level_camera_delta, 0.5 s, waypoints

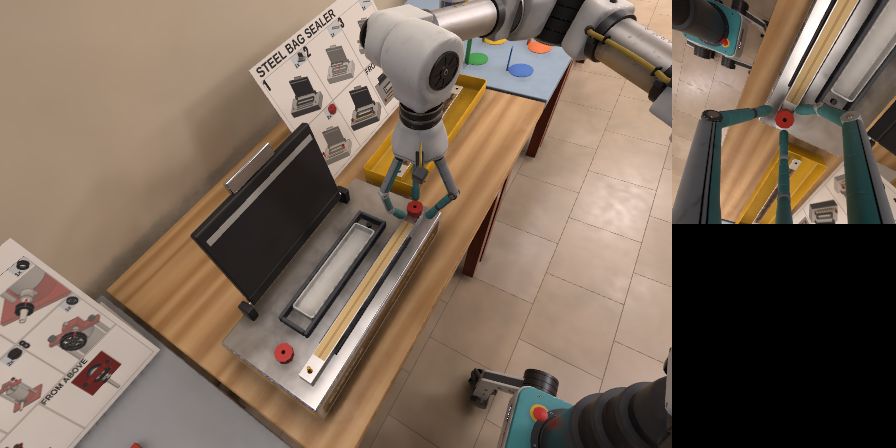R 73 567 452, 0 100 0, -80 0 60, 41, tips 0 -27 199, 24 14 199, -24 13 199. Base. Camera 1532, -10 79 60, 99 13 0

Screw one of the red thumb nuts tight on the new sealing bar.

R500500499500388500478t500512498i486491497m514492497 B500500500
